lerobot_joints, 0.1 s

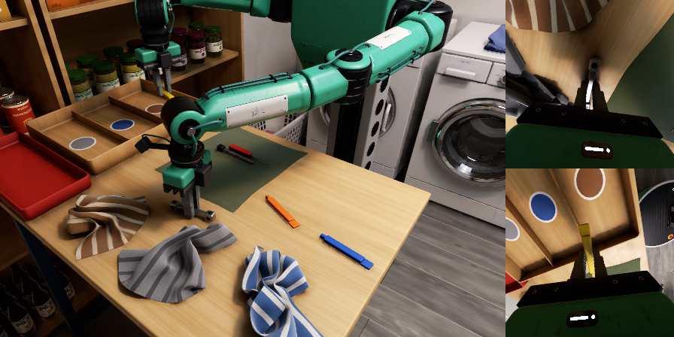R joints 102 45 -96 95 -82 92 -29, 619 -248 123, 0 -1 -100, -98 18 0, 15. L joints 86 -1 -84 24 83 -87 -48, 827 89 17, 4 0 -100, -95 -30 -3, 12. Torso joints 555. Base. Camera 1194 588 551, -61 -54 -58, -66 75 -1
{"right_j1.pos": 101.6, "right_j2.pos": 44.8, "right_j3.pos": -96.1, "right_j4.pos": 95.4, "right_j5.pos": -82.0, "right_j6.pos": 91.5, "right_j7.pos": -29.3, "right_grip.pos": 14, "left_j1.pos": 86.2, "left_j2.pos": -0.7, "left_j3.pos": -84.5, "left_j4.pos": 23.7, "left_j5.pos": 82.5, "left_j6.pos": -86.5, "left_j7.pos": -48.1, "left_grip.pos": 11, "t1.pos": 555.0, "forward.pos": 0.0, "left.pos": 0.0, "turn_left.pos": 0.0}

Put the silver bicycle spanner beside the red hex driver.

{"right_j1.pos": 101.6, "right_j2.pos": 44.8, "right_j3.pos": -96.1, "right_j4.pos": 95.4, "right_j5.pos": -82.0, "right_j6.pos": 91.5, "right_j7.pos": -29.3, "right_grip.pos": 11, "left_j1.pos": 86.3, "left_j2.pos": -0.4, "left_j3.pos": -84.3, "left_j4.pos": 24.3, "left_j5.pos": 82.6, "left_j6.pos": -86.8, "left_j7.pos": -47.8, "left_grip.pos": 8, "t1.pos": 555.1, "forward.pos": 0.0, "left.pos": 0.0, "turn_left.pos": 0.0}
